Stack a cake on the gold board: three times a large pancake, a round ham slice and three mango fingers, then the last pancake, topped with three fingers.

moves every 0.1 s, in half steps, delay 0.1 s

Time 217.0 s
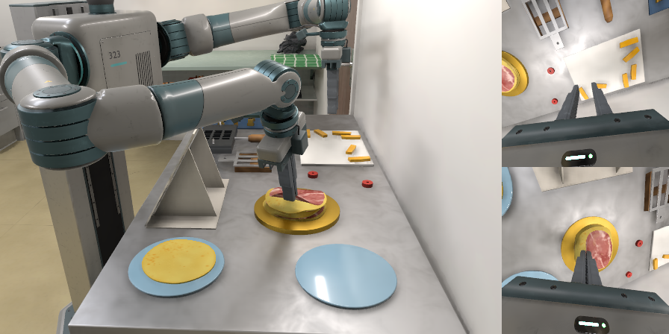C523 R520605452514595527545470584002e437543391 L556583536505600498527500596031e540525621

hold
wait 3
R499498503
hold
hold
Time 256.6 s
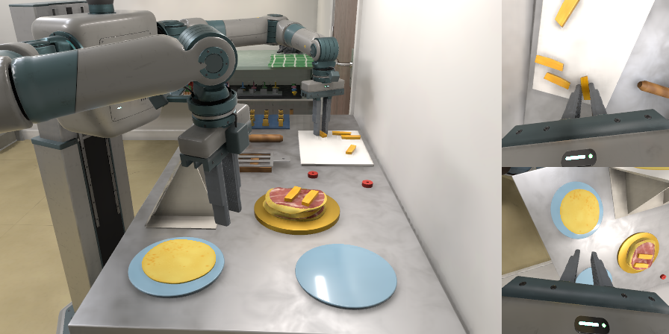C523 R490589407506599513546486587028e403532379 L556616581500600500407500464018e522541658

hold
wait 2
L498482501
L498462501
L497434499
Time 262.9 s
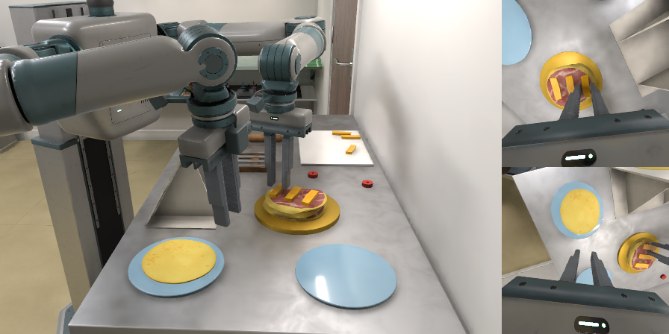C523 R490589406506599513546486587028e403533379 L515602465500600500411500547024e537532548

L521438539501512497500
L525454550501526497500
L534470560502536499500
L538480571502544499500
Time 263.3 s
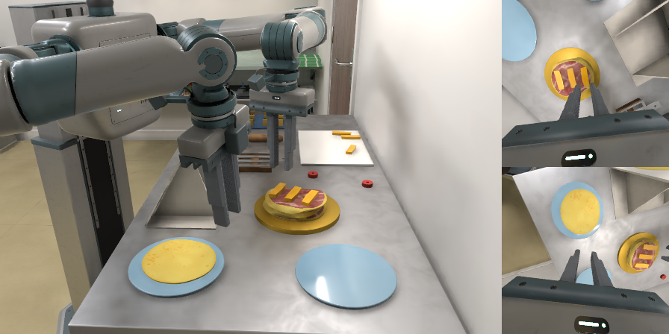C523 R490589406506599513546486587028e403533379 L517594470501600500414501551024e538528552

L542484580502546499500
L545486585502548499500
L546486589501548497500
L546486589501548497500
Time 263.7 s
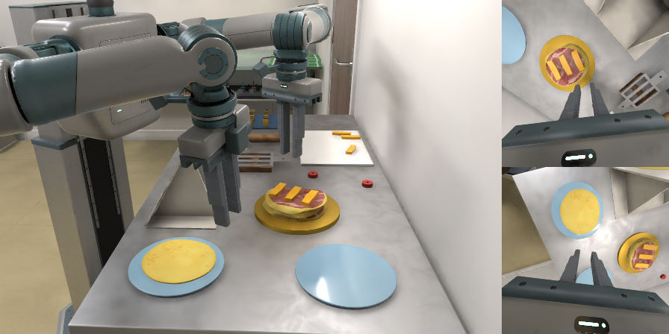C523 R490589406506599513546486587028e403533379 L524591481502600500429501571024e542528564

L547486591501546497500
L549484590502546499500
L548484588502546499500
L548486588502548499500e506498586
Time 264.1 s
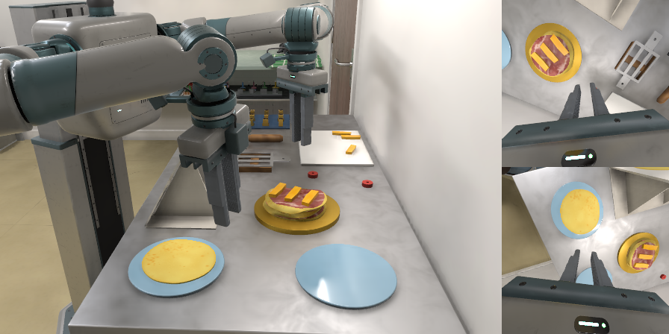C523 R490589406506599513546486587028e403533379 L532589496503600500452501588024e545528582

L547486586502548499500
L549486586501548497500
L549486586501546497500
L550486588501546497500
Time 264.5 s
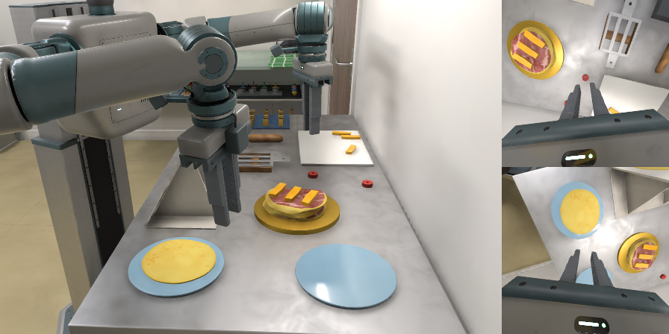C523 R490589406506599513546486587028e403532379 L539587508503600500474501596024e545528592

L548486588503546497500
L548486588504548498500
L544486584502544499500
L540488574502540499500
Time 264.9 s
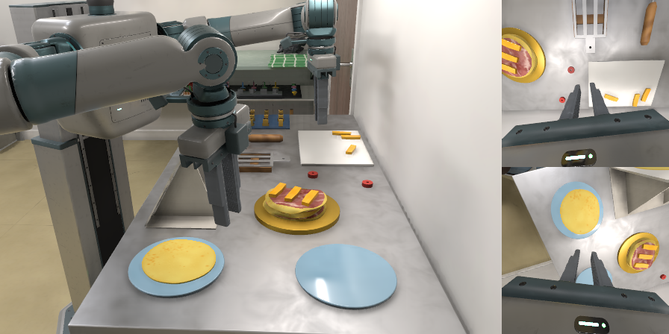C523 R490589406506599513546486587028e403532379 L547585521505600499499501600024e544529606

L532490560501532497500
L523492545501524497500
L514494529501516497500
L507496517
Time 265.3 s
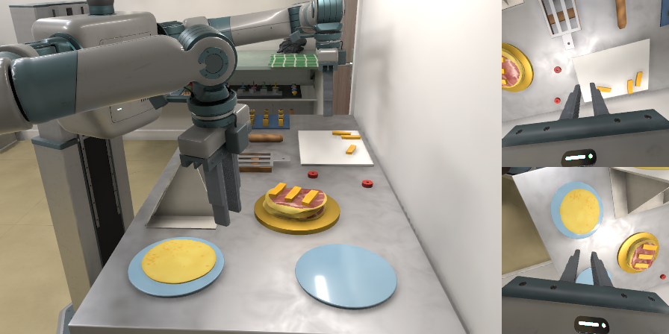C523 R490589407506599513546486587028e403532379 L553584531505600499518500598024e542530616

hold
hold
hold
hold
R484506498498500501495
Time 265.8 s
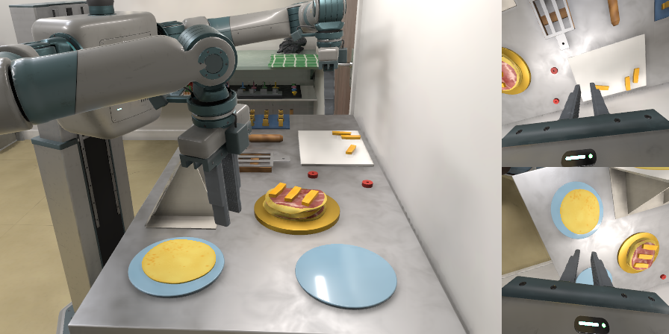C523 R490589407506599513546486587028e403532379 L554584533506600499522500598024e542530618

R465514495494500502500
R438526491493500503496
R417536489491500504500
R401542485489500505500
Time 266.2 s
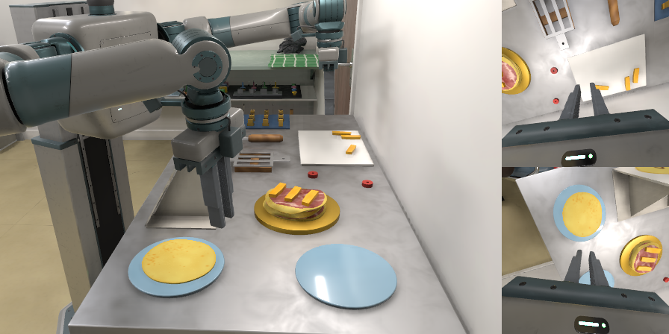C523 R486591406506599511546488588019e400533379 L554584533506600499522500598024e542530618

R396546485488500507500
R401546485488500507500
R410548488488500507500
R424552489
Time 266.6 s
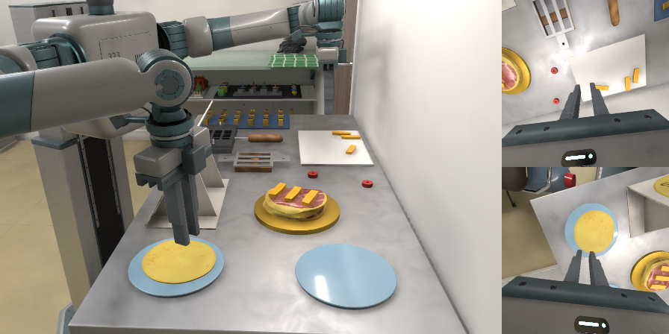C523 R469599403502600504547496588019e385537377 L554583533506600499522500598024e542530618

R440554492493500505500
R459556496
R473554498
R485548500
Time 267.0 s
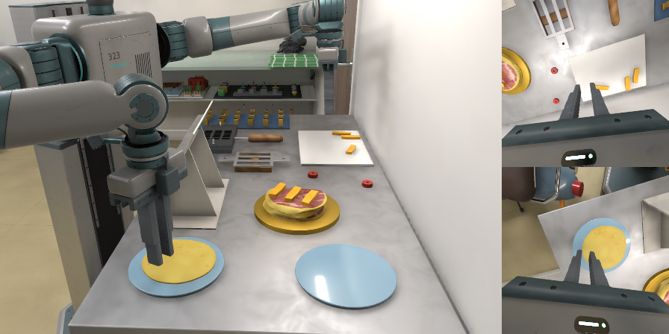C523 R461607402500600500547500588019e379540377 L554583533506600499522500598024e542530618

R492542501
R496532500e502506499
R496526502
R498518501
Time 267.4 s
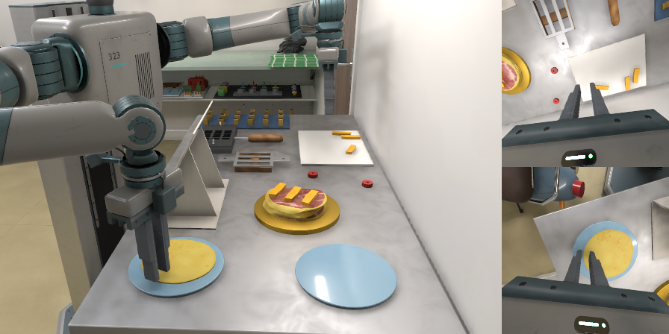C523 R459614401500600500547500588019e378542377 L554583533506600499522500598024e542530618

R498512501
hold
R498504501
hold
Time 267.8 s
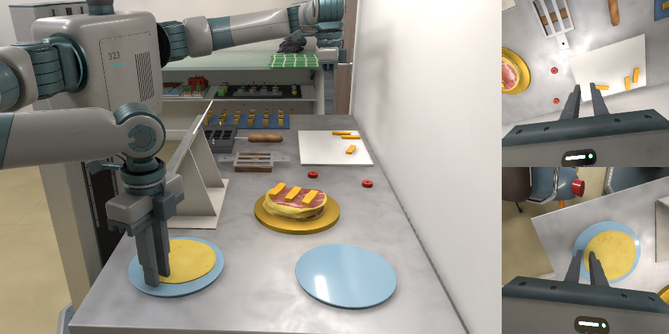C523 R459616401500600500547500588019e377542377 L554583533506600499522500598024e542530618

hold
R497504499
R496504495
R494504492
R491504489
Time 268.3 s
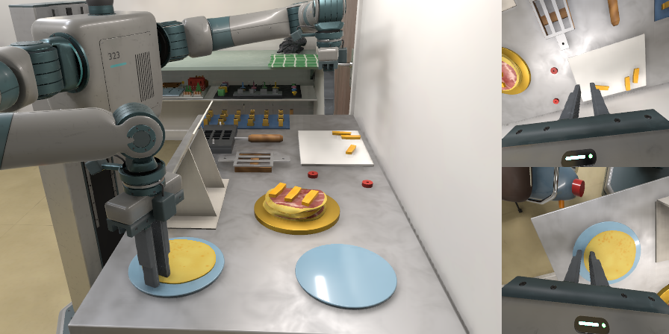C523 R459616401500600501547500588019e377542377 L554584533506600499522500598024e542530618

R489504485
R489504483
R489504483
R489504483
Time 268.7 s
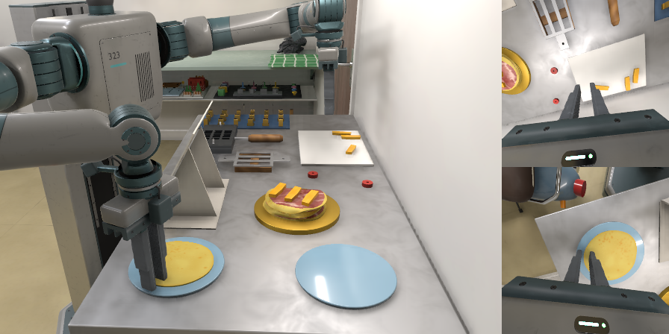C523 R458616399500600501547499588019e376542377 L554584533506600499522500598024e542530618

R487504484500500500500
R487504484502500499500
R489504485506500498500
R491504489508500494500
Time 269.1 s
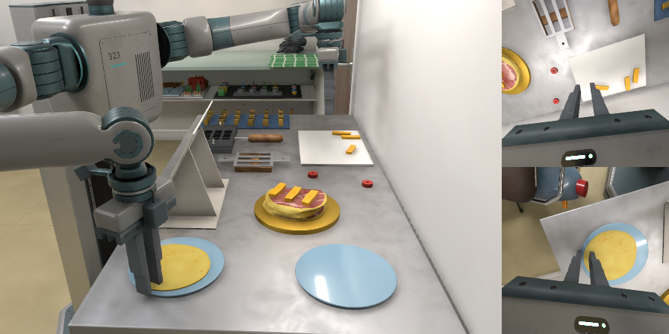C523 R456616396501600502547498588019e372542377 L554584533506600499522500598024e542530618

R494504490514500492500
R492504492518500490500
R495504493521500489500
R496504495523500488500
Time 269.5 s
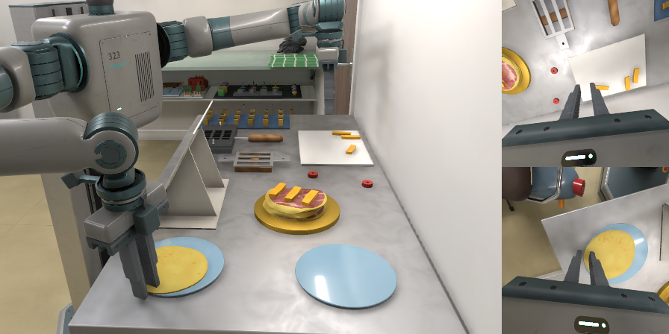C523 R456616395505599509546490588019e369543378 L554583533506600499522500598024e542530618

R497504497523500488500
R495504498523500488500
R496504500521500489500
R496504502518500490500
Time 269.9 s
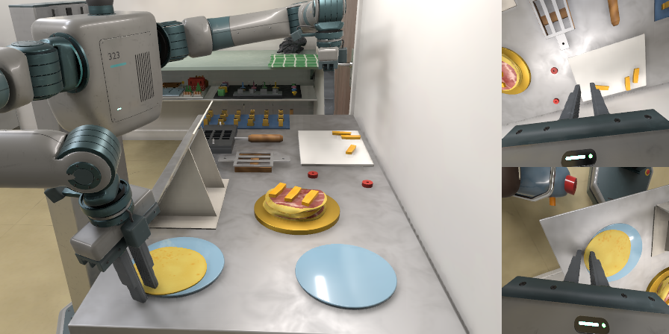C523 R455617394511597522545476586019e363544379 L554583533506600499522500598024e542530618

R498504501514500492500
hold
hold
R498502501502500499500
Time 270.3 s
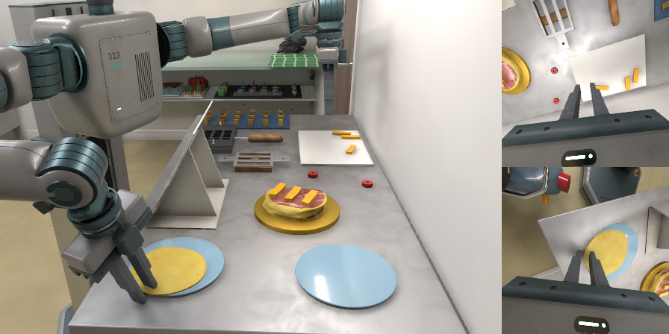C523 R455617394515594529544467584019e360544379 L554583533506600499522500598024e542530618

hold
hold
hold
R498502501500500500497
R499502503
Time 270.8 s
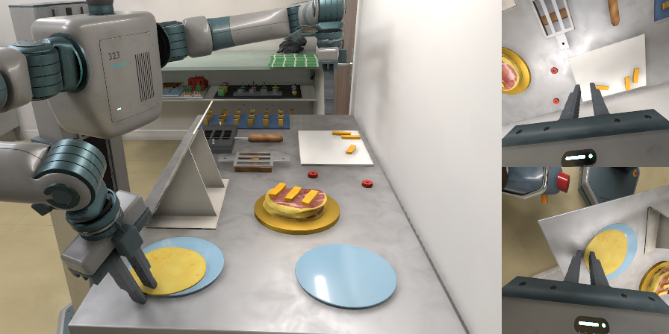C523 R455617394516594530544466583019e360544380 L554583533506600499522500598024e542530617

R499502503500500500497
hold
R499504503498500501497
hold
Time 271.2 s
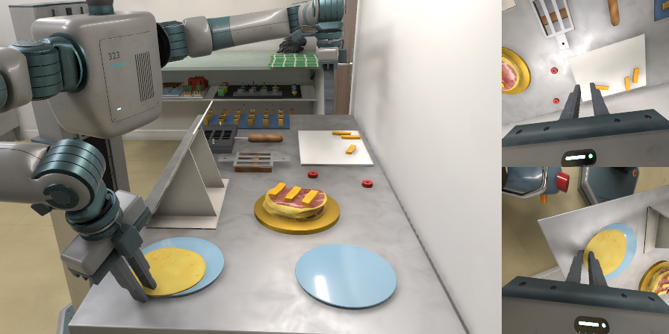C523 R455617394516594530544466583014e360544380 L554583533506600499522500598024e542530617

R498504501498500501497
hold
R498504501498500501497
hold
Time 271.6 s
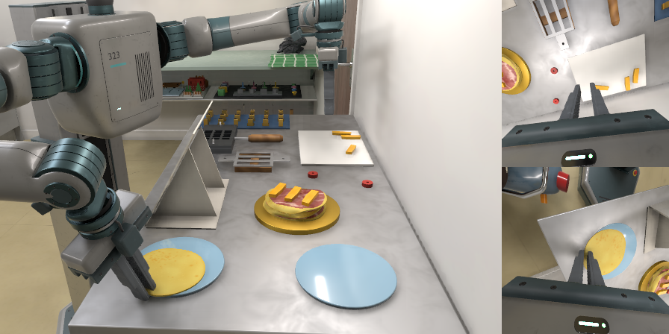C523 R455616394516594530544466583004e360544380 L554583533506600499522500598024e542530617

R496506502499500503497
hold
R498506505500500500500
R498504505
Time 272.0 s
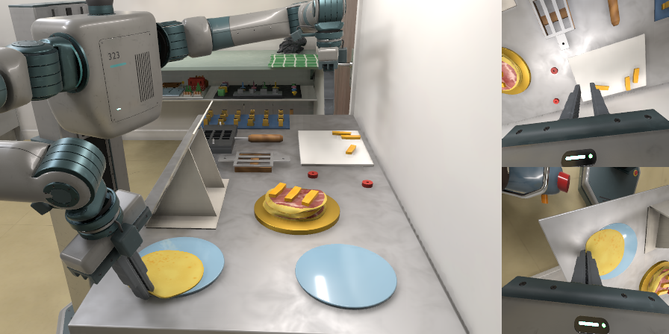C523 R455617394516594530544466583002e360544379 L554583533506600499522500598024e542530617

R498504505500500500500
R498504505500500500506
hold
hold
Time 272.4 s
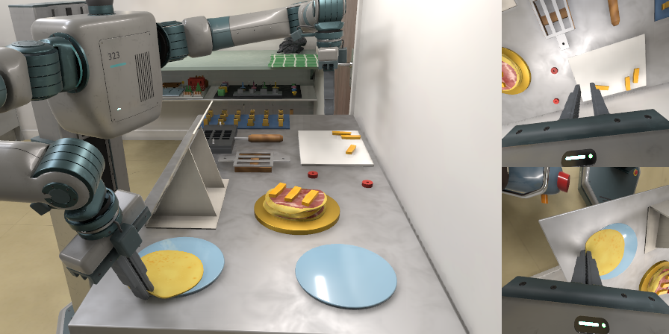C523 R455617394516594530544466583002e359544380 L554583533506600499522500598024e542530617

R500502504
hold
hold
hold
R500500504
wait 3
R500496506498500501500
R500492506
R501484508497500503500
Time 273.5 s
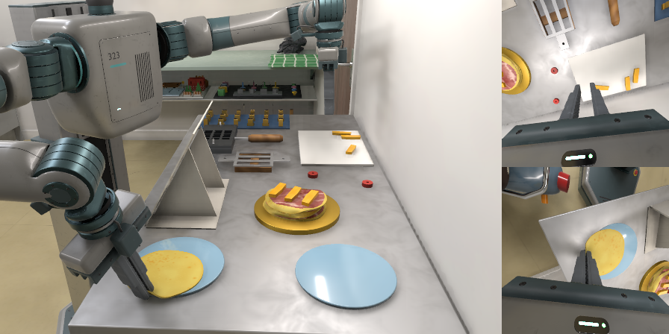C523 R455616394516594529544467583002e360544380 L554583533506600499522500598024e542530618

R501476508495500504500
R502466510492500506500
R505460511491500504500
R506452515489500505500
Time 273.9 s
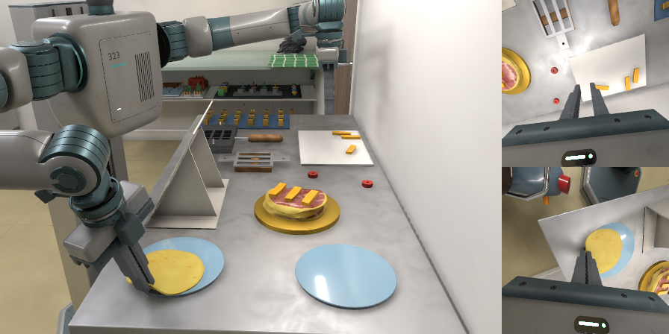C523 R456612395513596526545471584002e361543379 L554583533506600499522500598024e542530618

R509448516487500505500
R511442521484500509500e538478493 Le501504497
R513438525482500510500 Le500496500
R515434531480500510500
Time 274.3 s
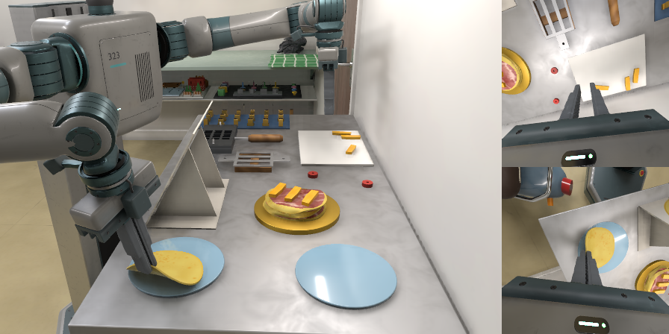C523 R457605397511597520546477586002e364541379 L554583533506600499522500598024e542530618

R518432533480500510500
R520428533480500510500
R521426530482500510500
R520424526486500508500
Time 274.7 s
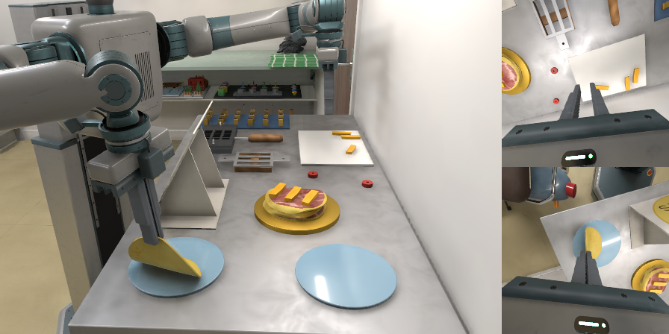C523 R460595402505599509547489588002e372537378 L554584533506600499522500598024e542529618

R519424525490500506500
R522424521492500506500
R528426521492500506500
R540434518493500505500e572460507
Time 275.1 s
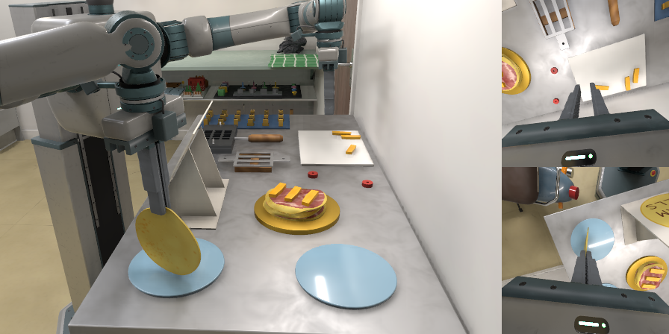C523 R463583405502600503547496588002e381532377 L554583533506600499522500598024e542529618

R553444517
R563458515496500502500
R570470512
R574478510
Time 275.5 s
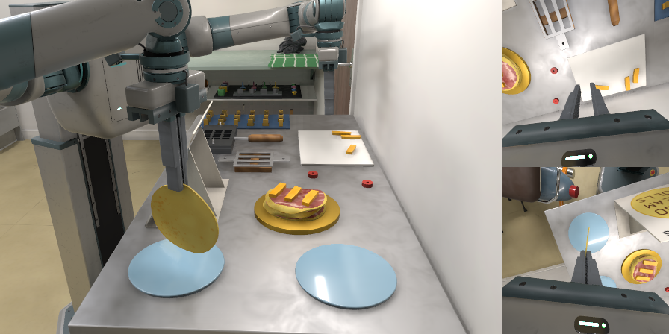C523 R472575408500600501547499588002e392526378 L554584533506600499522500598024e542529618

R578480511
R579482512
R580484514
R578486519
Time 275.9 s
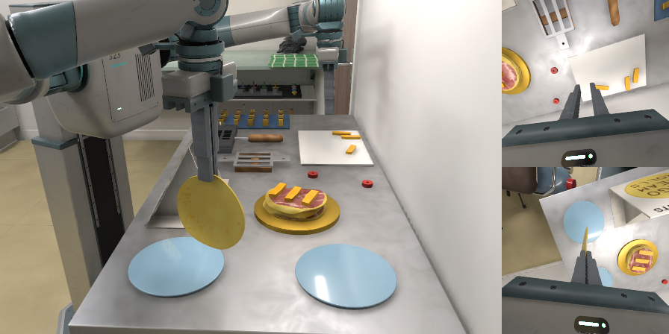C523 R484572409499600501547500588002e405524381 L554584533506600499522500598024e542529618

R574488527e576484527
R568490539
R560492549
R552494561
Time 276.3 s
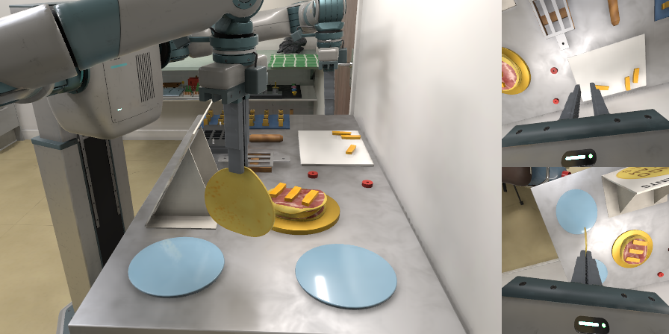C523 R496570413500600500547500588002e416521384 L554584533506600499522500598024e542529618

R546496568
R541496572
R538498575
R536498576
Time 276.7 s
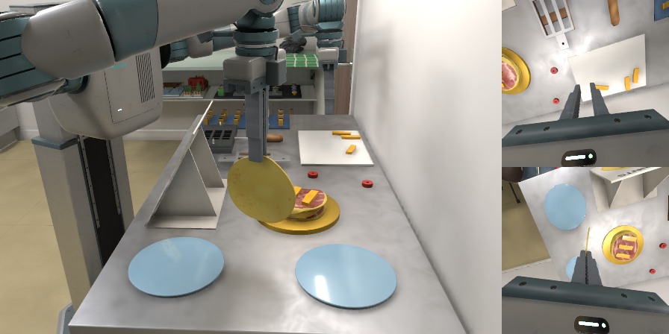C523 R504570423500600500547500588002e426520389 L554584533506600499522500598024e542529618

R536498576e560490534
R535498574
R535498574
R535498574
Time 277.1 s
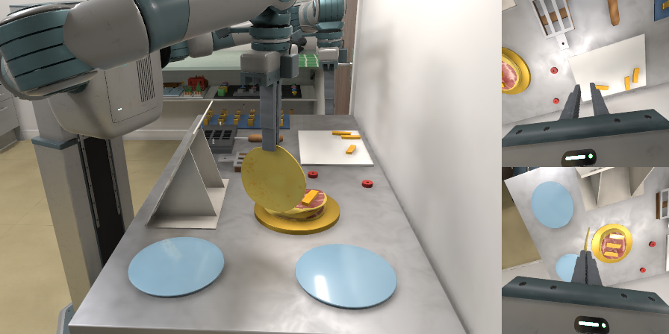C523 R510570435500600500547500588002e435518394 L554583533506600499522500598024e542529618

R537498573
R537498573
R535498574
R535500574
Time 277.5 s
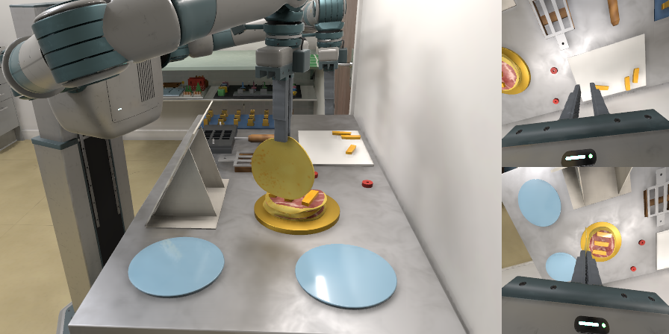C523 R516570448500600500547500588002e447517401 L554584533506600499522500598024e542529618

R535500574e556492550
R535502574
R535502572
R537504571
